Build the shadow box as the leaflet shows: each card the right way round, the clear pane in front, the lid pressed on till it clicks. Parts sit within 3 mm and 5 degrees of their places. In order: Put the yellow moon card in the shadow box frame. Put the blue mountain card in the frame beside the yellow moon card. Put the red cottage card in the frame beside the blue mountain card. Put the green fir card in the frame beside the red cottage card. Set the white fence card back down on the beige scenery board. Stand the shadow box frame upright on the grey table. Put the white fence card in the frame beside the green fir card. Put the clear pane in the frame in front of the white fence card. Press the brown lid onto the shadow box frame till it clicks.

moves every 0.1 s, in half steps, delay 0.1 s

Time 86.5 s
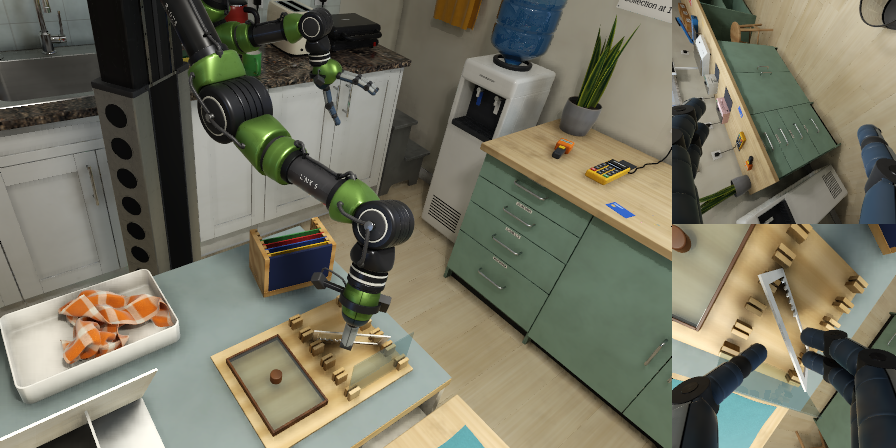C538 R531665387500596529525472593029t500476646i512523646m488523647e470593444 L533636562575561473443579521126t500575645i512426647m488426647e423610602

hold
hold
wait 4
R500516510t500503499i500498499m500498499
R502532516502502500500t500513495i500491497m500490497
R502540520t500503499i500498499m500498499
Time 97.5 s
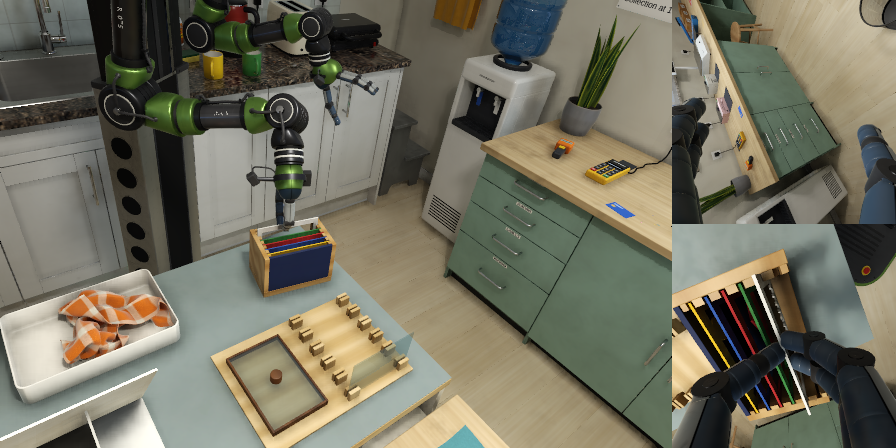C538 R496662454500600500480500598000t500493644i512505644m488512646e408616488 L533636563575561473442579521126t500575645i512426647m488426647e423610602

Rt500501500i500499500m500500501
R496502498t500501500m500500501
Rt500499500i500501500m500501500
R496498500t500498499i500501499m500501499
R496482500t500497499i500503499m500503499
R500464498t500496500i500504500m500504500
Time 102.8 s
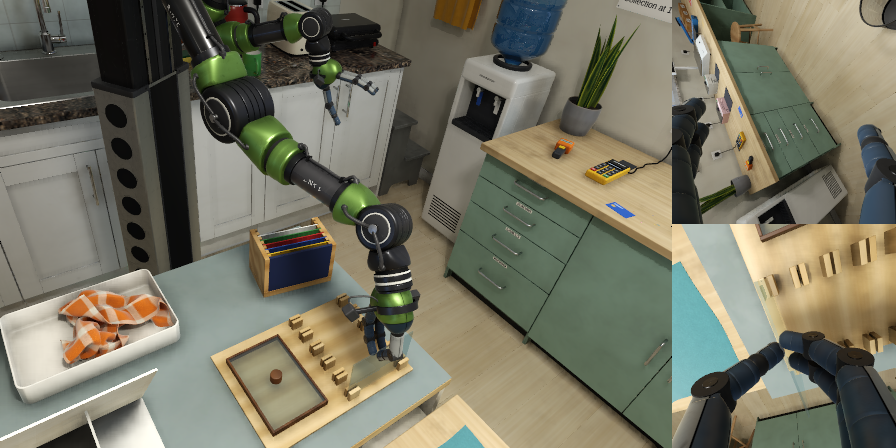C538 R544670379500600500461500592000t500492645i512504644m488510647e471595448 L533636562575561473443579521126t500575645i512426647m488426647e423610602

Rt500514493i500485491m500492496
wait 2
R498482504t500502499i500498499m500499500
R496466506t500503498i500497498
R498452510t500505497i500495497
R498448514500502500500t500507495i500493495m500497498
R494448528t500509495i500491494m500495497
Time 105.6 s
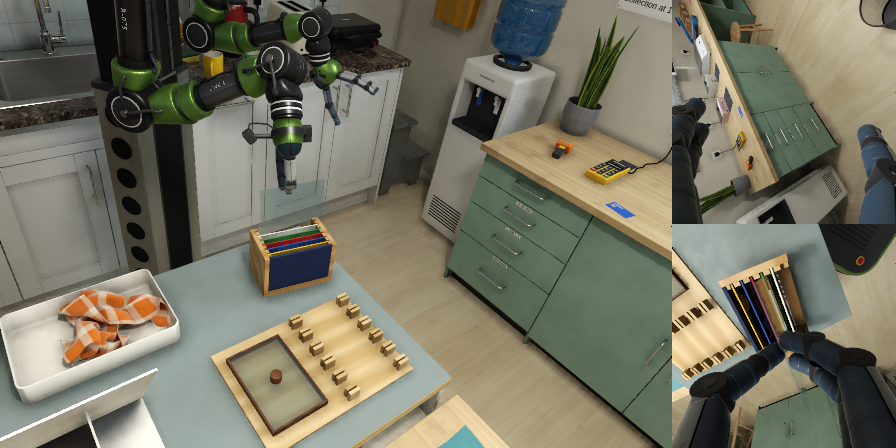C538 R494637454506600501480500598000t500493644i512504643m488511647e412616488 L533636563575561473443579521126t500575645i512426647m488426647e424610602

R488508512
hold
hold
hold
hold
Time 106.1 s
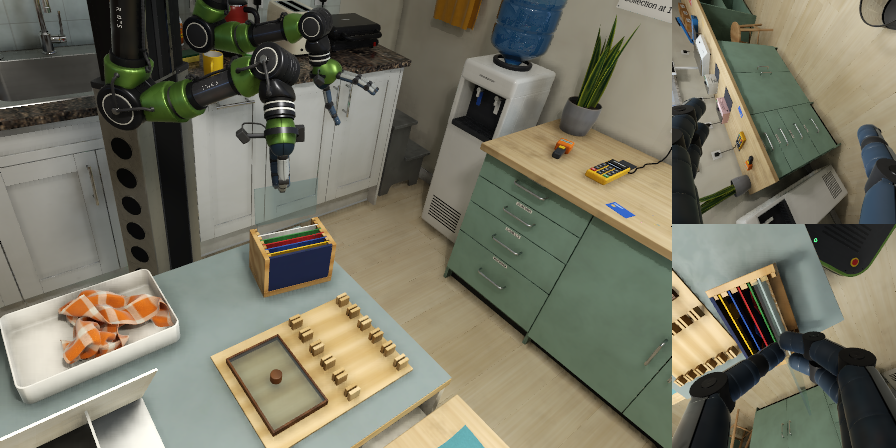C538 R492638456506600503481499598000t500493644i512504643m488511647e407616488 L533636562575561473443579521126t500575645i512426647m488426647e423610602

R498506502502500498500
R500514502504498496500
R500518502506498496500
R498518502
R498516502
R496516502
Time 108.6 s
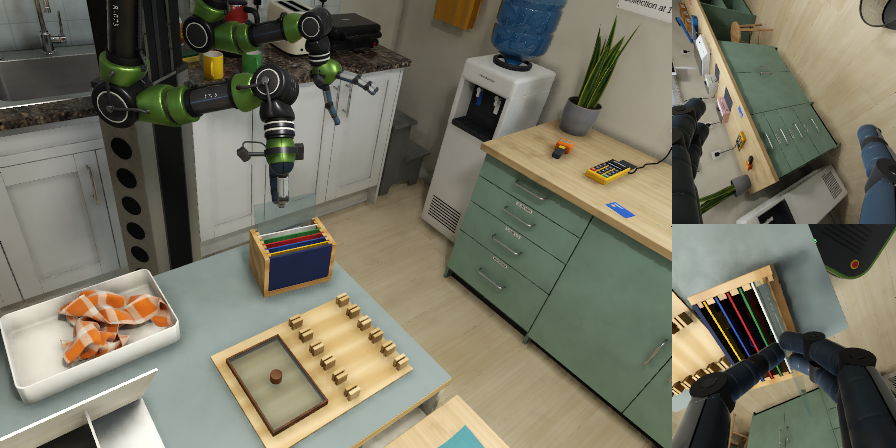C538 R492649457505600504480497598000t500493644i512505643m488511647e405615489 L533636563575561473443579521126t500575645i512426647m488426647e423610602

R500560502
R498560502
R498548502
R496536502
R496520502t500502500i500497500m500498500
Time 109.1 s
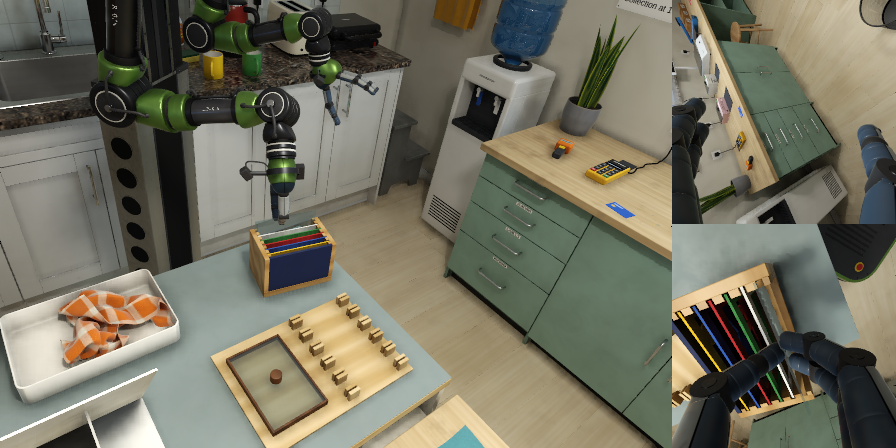C538 R493661457503600503480498598000t500493644i512504643m488511646e404615489 L533636562575561473443579521126t500575645i512426647m488426647e423610602

Rt500503500i500496500
Rt500505500i500494500m500496500
Rt500508498i500492498m500495499
Rt500510497i500490497m500494499
Rt500512494i500489494m500494497
Rt500506497i500495497m500497498
R498502500t500499500i500501500m500501500
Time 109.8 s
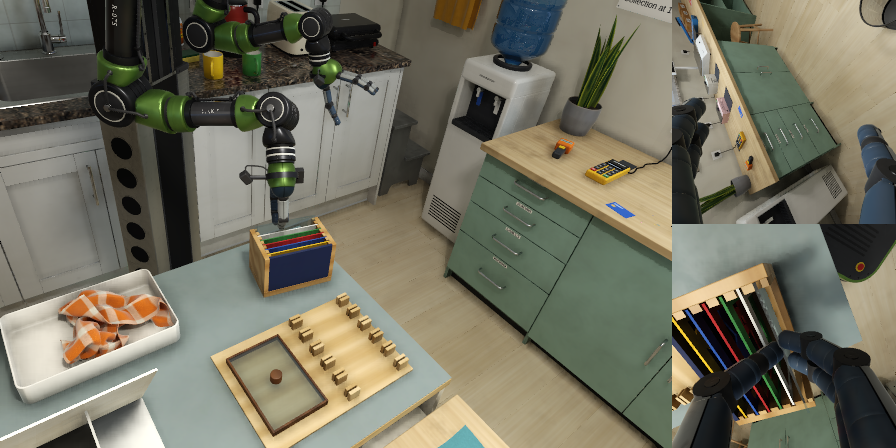C538 R493663457504600503480498598000t500492646i512504645m488510648e403615489 L533636562575561473443579521126t500575645i512426647m488426647e423610602

R498502500t500498500i500502500m500502500
Rt500497500i500503500m500503500
R498490500t500496500i500504500m500504500
R500472498t500492500i500508501m500507500
R502458492498504502500t500485499i500517501m500514499
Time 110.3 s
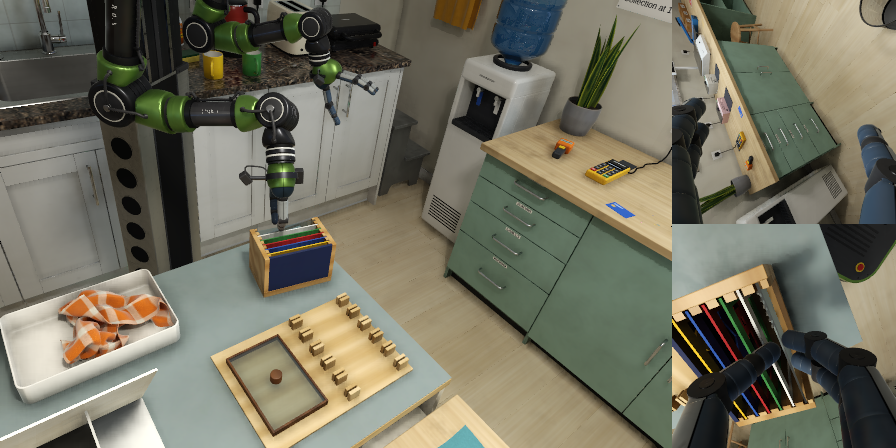C538 R493662457503600503480498598006t500487646i512508645m488514647e403615489 L533636562575561473443579521126t500575645i512426647m488426647e423610602

R506456478498510504500t500486499i500516501m500512499
R510462458498520506500i500512501
R514468432496530508500t500496500i500506501m500503500
R516476412496538510500i500503500
R518482398496542510500
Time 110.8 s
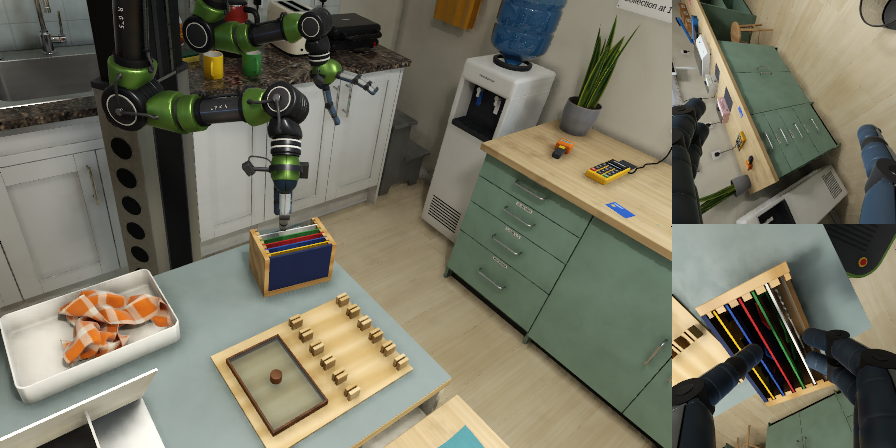C538 R494655451501600502489498599035t500473645i512524647m488526647e410616488 L533636563575561473443579521126t500575645i512426647m488426647e423610602

R518490388496544510500i500501500
R518500380496544510500
R518510374496544510500
R518520372498544508500
R518528374498542504500
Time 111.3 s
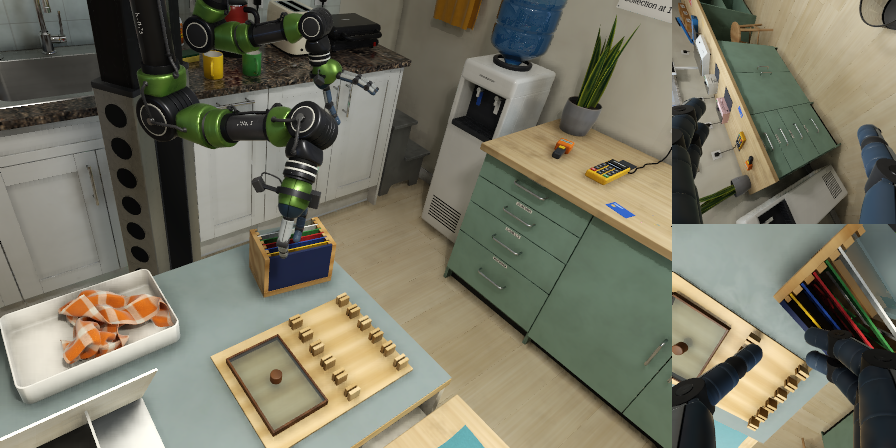C538 R499654426493600501523501597036t500472645i512526647m488526647e429617482 L533636562575561473443579521126t500575645i512426647m488426647e423610602

R516538376496540502500
R512546380496536498500
R506552384496530496500
R498554384496526492500
R492556380496524492500
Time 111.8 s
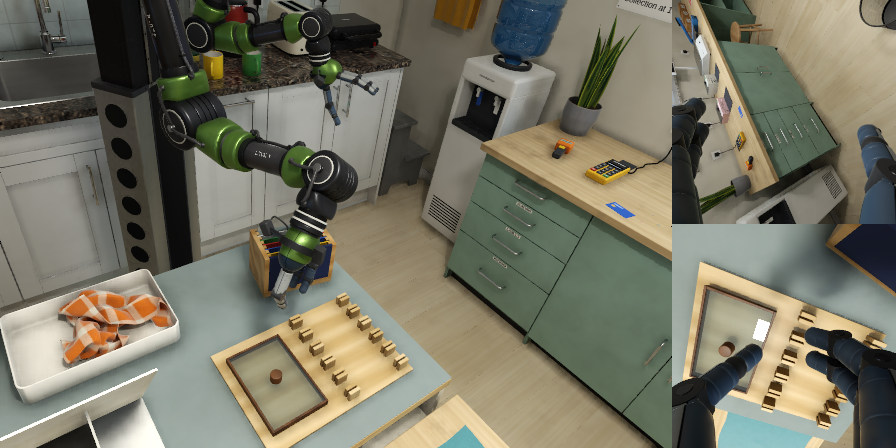C538 R503663400493600502548502588036t500472645i512526647m488526647e445613468 L533636562575561473442579521126t500575645i512426647m488426647e423610602

R486560382496524490500
R480562394496522490500
R480560418498518492500
R482550446
R488534472498506496500
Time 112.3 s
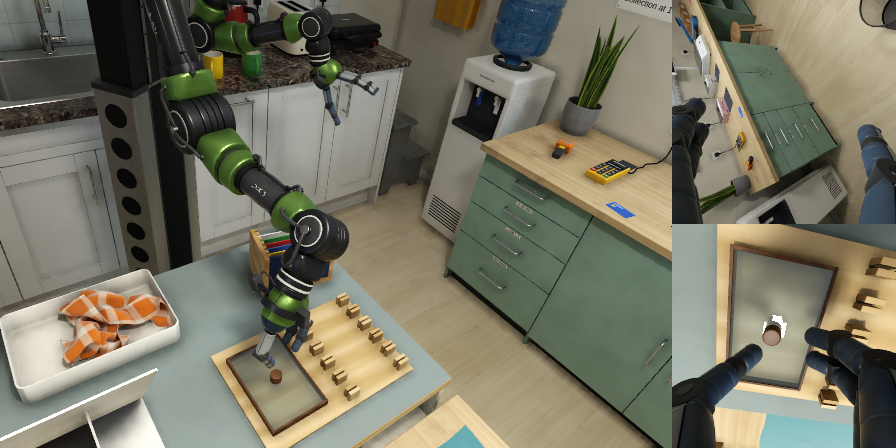C538 R500676378499600501561499579036t500472645i512526647m488526647e452607454 L533636562575561473443579521126t500575645i512426647m488426647e423610602

R492518490
hold
hold
hold
hold
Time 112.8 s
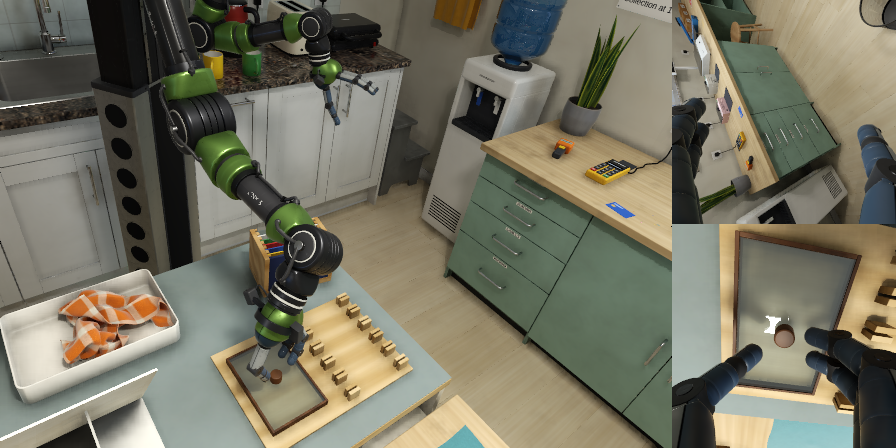C538 R499679375500600501563499578036t500472645i512526647m488526647e453605451 L533636562575561473443579521126t500575645i512426647m488426647e423610602

hold
hold
R500498504
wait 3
R498512502
R498528502
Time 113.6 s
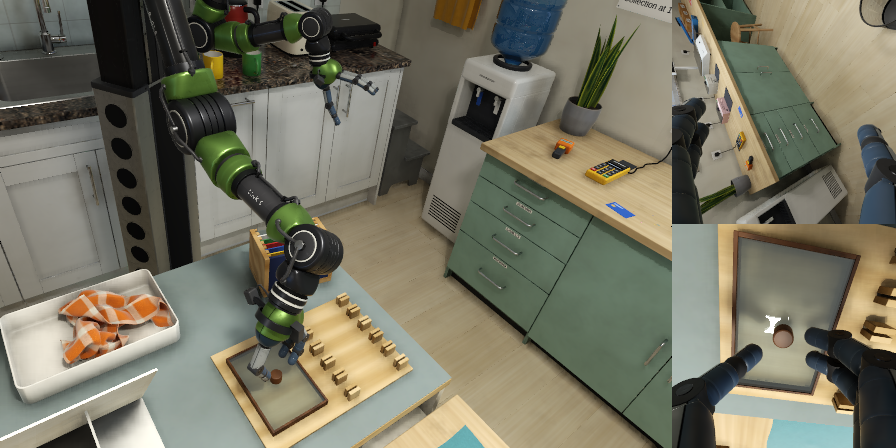C538 R499679375500600500563499578036t500472645i512526647m488526647e453605451 L533636562575561473443579521126t500575645i512426647m488426647e423610602

R498540500500500502500
R498540498
R498526498
R498512500
hold
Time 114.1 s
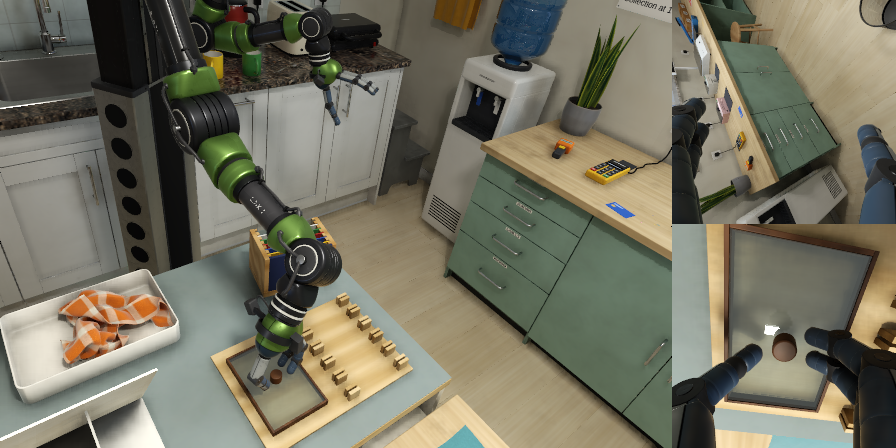C538 R499686375499600501563500578036t500472645i512526647m488526647e455604449 L533636562575561473443579521126t500575645i512426647m488426647e423610602

hold
hold
hold
Rt500505500i500495500m500495500
hold
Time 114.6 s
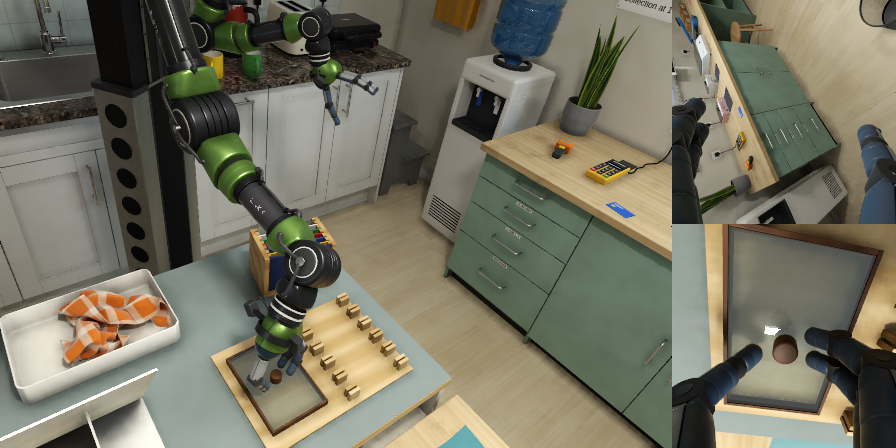C538 R499687375500600501563500578036t500472645i512526647m488526647e455603449 L533636562575561473443579521126t500575645i512426647m488426647e423610602

Rt500505500i500495500m500495500
Rt500505500i500495500m500495500
Rt500505500i500495500m500495500
Rt500505500i500495500m500495500
Rt500505500i500495500m500495500
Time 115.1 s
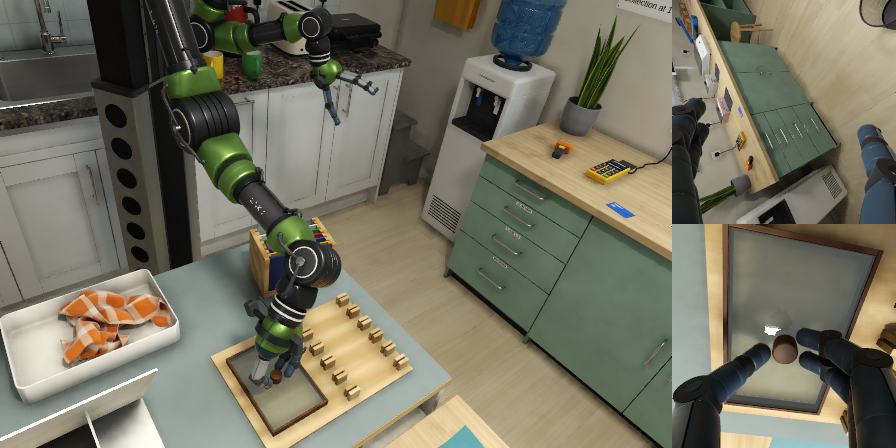C538 R499687375500600501563500578021t500480645i512518647m488519647e455604449 L533636562575561473443579521126t500575645i512426647m488426647e423610602

Rt500505500i500495500m500495500
Rt500501500i500495500m500495500
R498498502t500499500i500499500m500495500
R498496504t500502499i500498499m500499499
R498496502t500510496i500493497m500495497
Rt500517493i500488495m500491495
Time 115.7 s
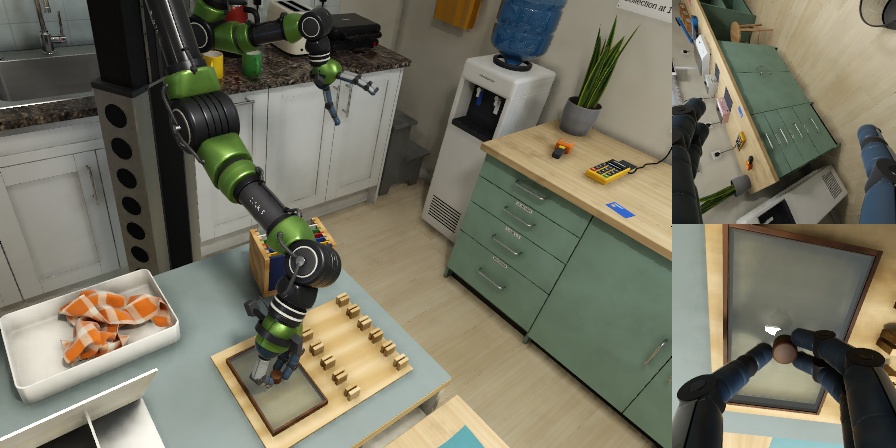C538 R499687375499600501563500578015t500482646i512515647m488514647e455604449 L533636562575561473443579521126t500575645i512426647m488426647e423610602

Rt500515494i500489496m500491496
Ri500489496m500490497
hold
Ri500488495m500489496
Rt500514495
Rt500514494
R498488502t500515494i500487495m500488495
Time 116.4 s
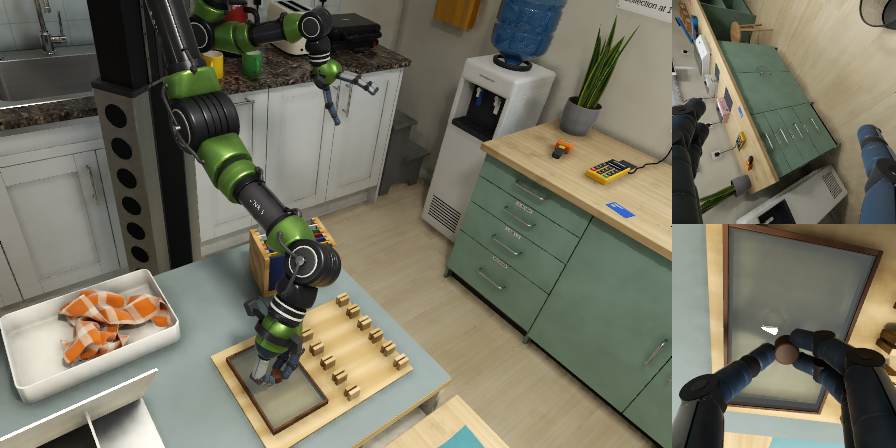C538 R499686375499600501563500578011t500485645i512514646m488514646e455604449 L533636562575561473443579521126t500575645i512426647m488426647e423610602

R500474504
R504454510500494500500
R512436520500484500500t500516493m500487495
R518424536502472502500t500517493i500486495
R518422552504462502500t500517492i500485494m500486494
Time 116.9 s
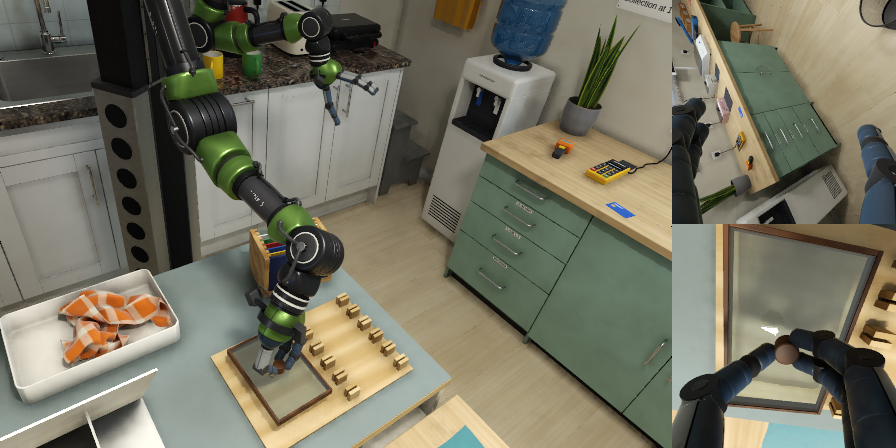C538 R500679377499600501559500581011t500485645i512514646m488514646e453605452 L533636562575561473443579521126t500575645i512426647m488426647e423610602

R518426566506456502500
R516434576508452502500
R512442582508452502500
R508450580508452502500
R506456576506452502500
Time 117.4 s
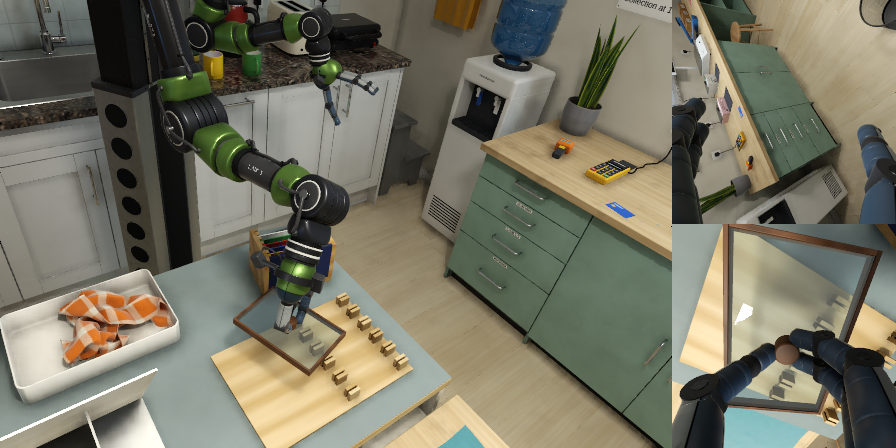C538 R504665391497600504530497595010t500486644i512514646m488514646e447611462 L533636562575561473443579521126t500575645i512426647m488426647e423610602

R506458574506450502500
R506462576504450500500
R506466580502450500500
R504472586500452498500
R502474594500452498500
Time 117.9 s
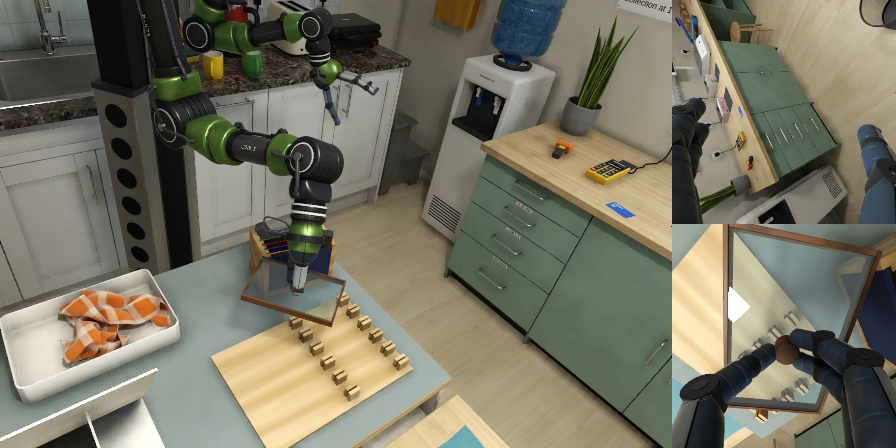C538 R505658405494600505499495600010t500486644i512514646m488514646e440614472 L533636562575561473443579521126t500575645i512426647m488426647e423610602

R500478602500452496500
R500484608498450496500
R498490614498450494500
R494492614498450494500
R488492614500452494500
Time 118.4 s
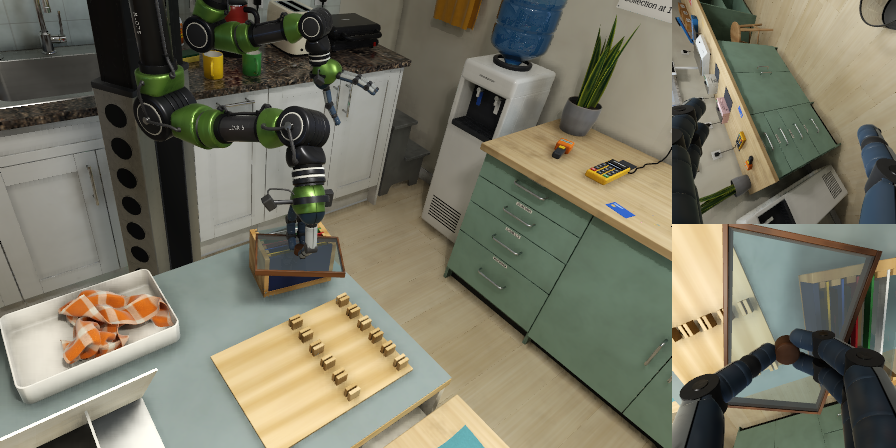C538 R505654428495600501460497592010t500486644i512514646m488514646e428617482 L533636562575561473443579521126t500575645i512426647m488426647e423610602

R484492608500454492500
R480498596500462492500
R480510574500470494500
R484516548502482496500
R490512524502490498500
